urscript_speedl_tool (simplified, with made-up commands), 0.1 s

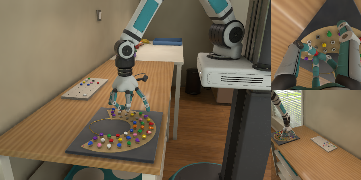R -42 399 868, 0 100 0, -38 0 -92, 11, tips 0 -13 132, 89 -29 145, 8 11 132, -8 11 132, -89 -29 145. Base. Camera 444, 0 34 94, 100 1 0

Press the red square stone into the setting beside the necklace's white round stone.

speedl(in_tool([0.004, 0.005, 0.069, 0.00, 0.00, 0.00]), a=5)
rq_move(255)
set_thumb([0.000, -0.010, 0.010])
set_index([0.000, 0.000, 0.000])
set_middle([0.010, 0.018, 0.009])
set_ring([-0.011, 0.020, 0.011])
set_little([0.001, -0.001, 0.011])
set_base([0.000, 0.000, 0.00])
